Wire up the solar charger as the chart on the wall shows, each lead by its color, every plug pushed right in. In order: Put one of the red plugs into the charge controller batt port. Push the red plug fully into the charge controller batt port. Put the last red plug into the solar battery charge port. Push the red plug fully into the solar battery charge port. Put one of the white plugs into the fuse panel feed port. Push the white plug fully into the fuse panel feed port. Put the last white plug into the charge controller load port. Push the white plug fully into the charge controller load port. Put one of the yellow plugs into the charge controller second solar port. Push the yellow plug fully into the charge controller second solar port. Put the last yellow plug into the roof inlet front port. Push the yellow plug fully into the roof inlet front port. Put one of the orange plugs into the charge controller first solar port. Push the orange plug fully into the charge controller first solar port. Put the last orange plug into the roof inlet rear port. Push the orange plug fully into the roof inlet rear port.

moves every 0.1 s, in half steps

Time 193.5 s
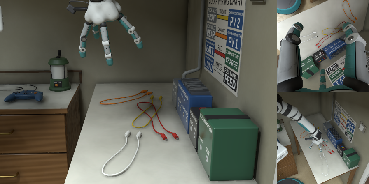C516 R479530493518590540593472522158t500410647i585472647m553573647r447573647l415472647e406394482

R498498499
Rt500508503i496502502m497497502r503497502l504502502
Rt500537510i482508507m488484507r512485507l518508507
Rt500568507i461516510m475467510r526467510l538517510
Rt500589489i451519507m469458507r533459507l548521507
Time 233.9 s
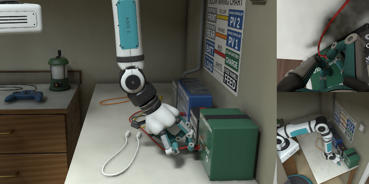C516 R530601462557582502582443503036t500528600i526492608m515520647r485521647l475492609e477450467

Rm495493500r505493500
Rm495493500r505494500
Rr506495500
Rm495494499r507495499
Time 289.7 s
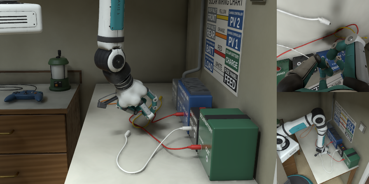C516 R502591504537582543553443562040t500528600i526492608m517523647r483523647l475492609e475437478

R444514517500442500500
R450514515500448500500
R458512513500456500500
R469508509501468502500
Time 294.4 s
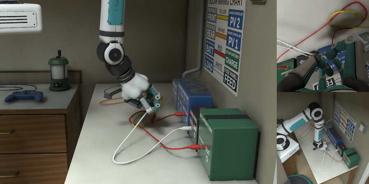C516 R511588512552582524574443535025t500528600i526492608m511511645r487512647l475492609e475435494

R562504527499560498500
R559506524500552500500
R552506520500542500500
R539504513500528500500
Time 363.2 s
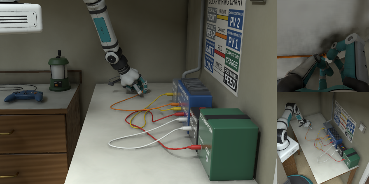C516 R502610637549582531570442543032t500528600i526492608m513517648r487517648l475492609e442474570

Rm494493498r507493498
Rm492492496r509492496
Rm490492495r510491495
Rm489493494r512492493
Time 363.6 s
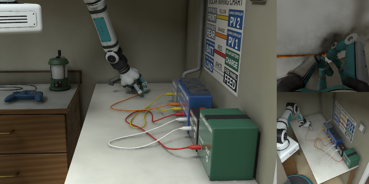C516 R503610637549581531570442542027t500528600i526492608m512513647r488513648l475492609e442473570

Rm488495493r512495493
hold
hold
R497494497
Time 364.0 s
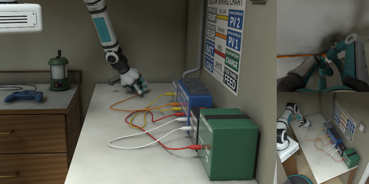C516 R502610637549582531570442542025t500528600i526492608m512512646r488512646l475492609e442474570

R498486494
R500468492500502500500
R504454484500504500500
R508442470500508500500
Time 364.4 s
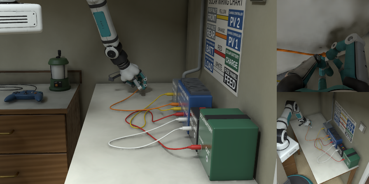C516 R503603635550582530571442541025t500528600i526492608m512511645r488511645l475492609e442468569

R513438452500512500500
R517440432500516500500
R519448417498522501500
R523460403498526501500
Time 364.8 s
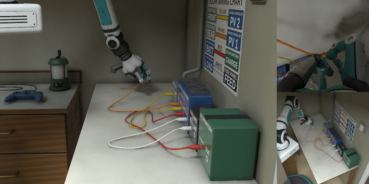C516 R507591620553582522576443531025t500528600i526492608m512511645r488511645l475492609e444453565

R525472396500528500500
R526484394500528500500
R527490396500528500500
R532498398499528498500
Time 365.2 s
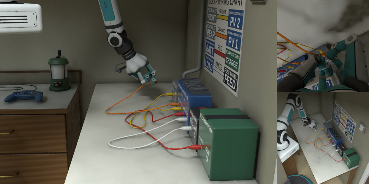C516 R514588598556582512580443515025t500528600i526492608m512511645r488511645l475492609e449445558

R536506404499526498500
R536508420498520501500
R536506439498516501500
R530502460500510500500
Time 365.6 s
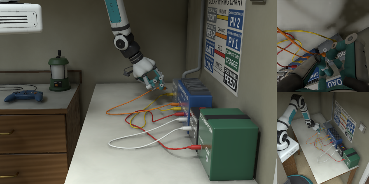C516 R522590583557582503582443504025t500528600i526492608m512511645r488511645l475492609e456445552

R520502477500506500500
R509500489
R501498496
hold
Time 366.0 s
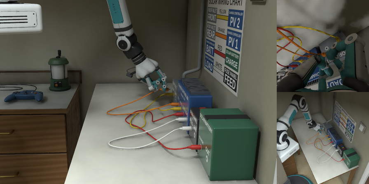C516 R524590581557582502582443503025t500528600i526492608m512511645r488511645l475492609e457446551

hold
R502514499500504500500
R504530501500510500500
R509540502500514500500
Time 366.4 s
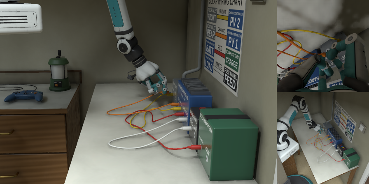C516 R524595581557582499582443499025t500528600i526492608m512511645r488511645l475492609e458449552

R513540500499514498500
R516528499501510498500
R520510498502504499500
R522500497
